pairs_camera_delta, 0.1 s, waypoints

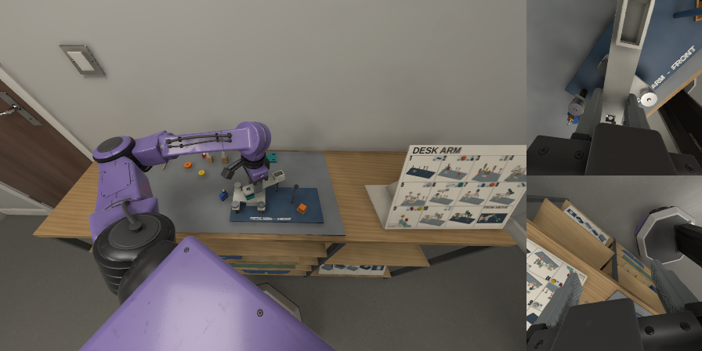R 468 176 257, 0 62 78, -64 60 -48, 94. L -28 35 606, 0 62 78, 45 70 -55, 31. Base. Head 34 52. Camera 613, 0 -62 -78

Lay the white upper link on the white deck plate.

R: position x=+0 y=+0 z=+0 rotation rx=-0.1 ry=-0.7 rz=-0.6 | L: position x=+0 y=+5 z=+4 rotation rx=-0.1 ry=+0.3 rz=+0.4 grip=-31 | base forward=+1 left=+0 turn_left=+0.0 | head pan=-0.4 tilt=-0.1
